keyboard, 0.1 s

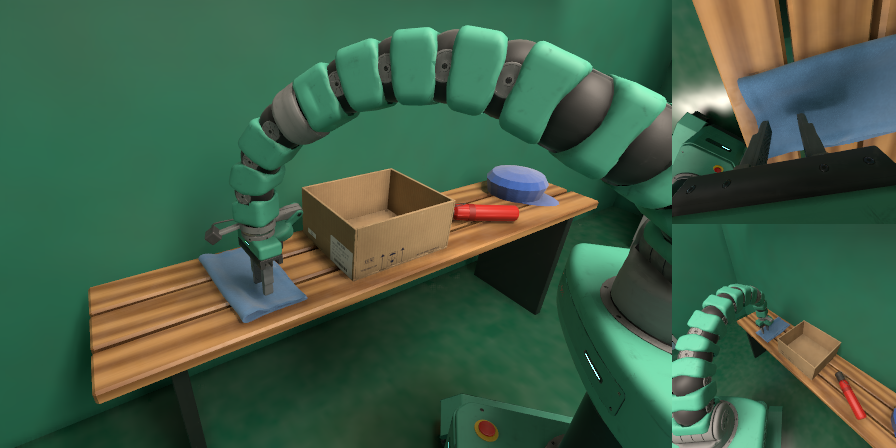R -147 496 641, 0 100 0, -56 0 83, 37. Camera 542, 1 48 88, 100 -1 0

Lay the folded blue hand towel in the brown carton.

> d1 f6
